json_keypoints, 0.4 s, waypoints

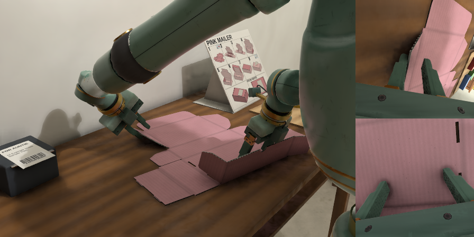R 333 41 17, 35 8 -93, 22 -98 0, 89. L 569 249 34, 17 -65 -74, 9 -74 67, 25. Base. Camera -317 619 463, 81 -44 -38, -48 -88 0
{"right": {"points": [290.6, 31.9, 129.4, 320.5, 94.7, 17.3, 344.6, -12.0, 17.3]}, "left": {"points": [548.7, 326.9, 123.7, 570.8, 232.8, 49.3, 566.8, 265.8, 19.6]}, "base": [0.0, 0.0, 0.000]}

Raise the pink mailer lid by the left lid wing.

{"right": {"points": [290.4, 33.1, 117.8, 318.8, 95.3, 4.9, 342.3, -11.7, 5.1]}, "left": {"points": [550.5, 324.3, 122.8, 572.7, 230.1, 48.4, 568.6, 262.8, 18.9]}}
